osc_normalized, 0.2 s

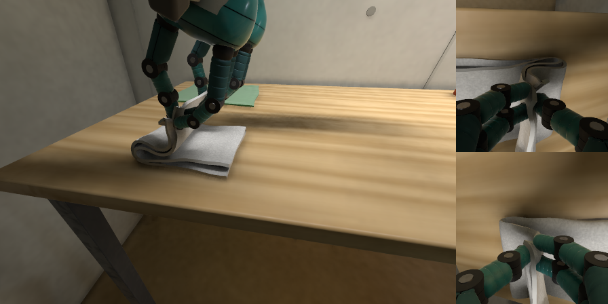R 486 -104 77, 17 37 -91, -54 -74 -40, 0, tips 0 -7 146, 12 9 146, -12 8 147. L 401 -45 78, 29 30 -91, 49 77 41, 0, tips 0 7 146, 12 -8 146, -12 -7 147. Base. Head -20 32. Camera 182 -31 149, 80 -29 -53, -34 -94 0

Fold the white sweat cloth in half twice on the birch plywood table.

[-0.049, -0.083, -0.085, 0.082, -0.052, -0.009, 1.00, 0.000, 0.000, 0.000, 0.000, 0.000, 0.000, 0.000, 0.000, 0.000, -0.052, -0.083, -0.084, 0.073, -0.055, 0.011, 1.00, 0.000, 0.000, 0.000, 0.000, 0.000, 0.000, 0.000, 0.000, 0.000, 0.000, 0.000, 0.000, 0.000, 0.000]
